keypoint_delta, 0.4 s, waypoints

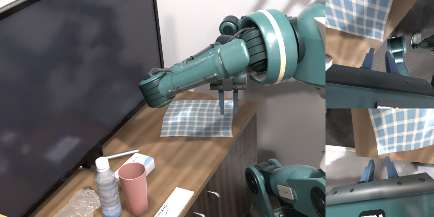R 159 836 1564, 0 100 0, -99 0 16, 29. L 123 827 1356, -4 97 -23, 99 1 -17, 30. Camera 1421, -5 51 86, 99 11 0

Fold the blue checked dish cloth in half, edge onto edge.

R500546500 L500547500
